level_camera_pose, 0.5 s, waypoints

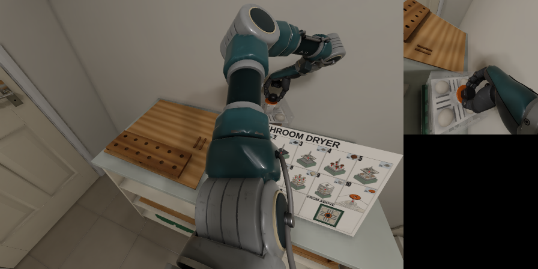R 300 355 580, 0 100 0, -72 0 69, 30, tips 16 23 125, 24 67 126, 6 68 126, -10 40 66, -22 39 59. Base. Head -68 45. Camera 613, 0 71 70, 100 0 0
R575589395500600500428500569030t500500500i500500500m500500500r500500500l500500500 B500500500 E500500

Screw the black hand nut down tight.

R575589395500600500488500599015t500510497i499498498m500498498r500500495l502500496
